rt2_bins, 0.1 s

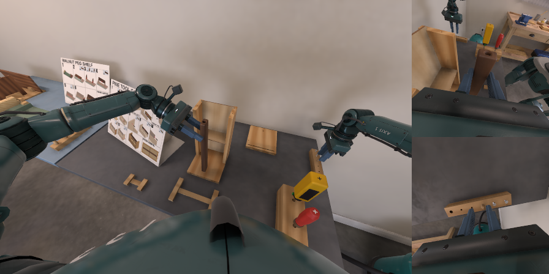R 546 -462 76, 0 0 -100, 97 -25 0, 26. L 453 56 253, -23 -85 -47, -97 26 -1, 31. Base. Head 6 46. Camera 110 8 592, 69 7 -72, 10 -100 0

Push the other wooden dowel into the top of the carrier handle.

0 129 127 127 127 128 127 194 128 128 128 128 128 128 255 128 128 128 128 128
